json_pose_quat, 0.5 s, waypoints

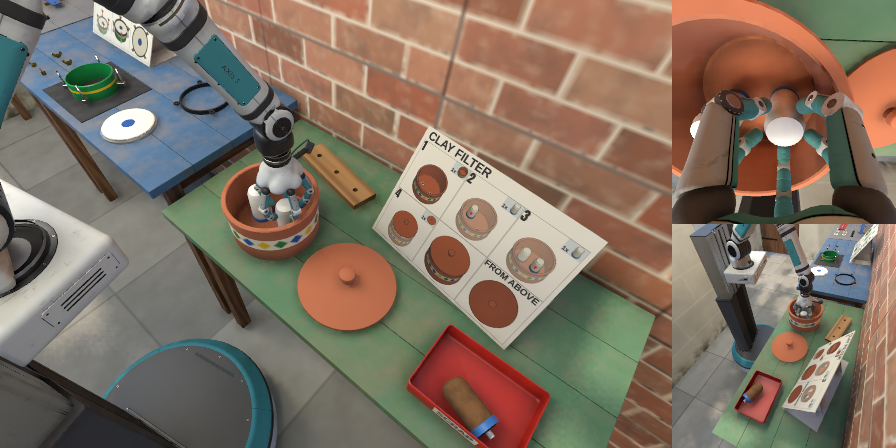R 493 -187 116, 0 0 -100, -91 -42 0, 57, tips 0 -37 147, 35 -11 147, 20 29 146, -22 30 147, -35 -12 146. Base. Camera 14 -579 805, 55 29 -78, 47 -89 0
{"arm": {"position": [0.493, -0.187, 0.116], "rotation": [0.000, 0.841, -0.540, 0.001], "gripper": 0.057, "thumb": [0.000, -0.037, 0.147], "index": [0.035, -0.011, 0.147], "middle": [0.020, 0.029, 0.146], "ring": [-0.022, 0.030, 0.147], "little": [-0.035, -0.012, 0.146]}, "base": [0.000, 0.000, 0.000]}

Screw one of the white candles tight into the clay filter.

{"arm": {"position": [0.493, -0.187, 0.115], "rotation": [-0.001, 0.999, -0.044, -0.003], "gripper": 0.060, "middle": [0.023, 0.031, 0.147], "little": [-0.036, -0.012, 0.146]}}
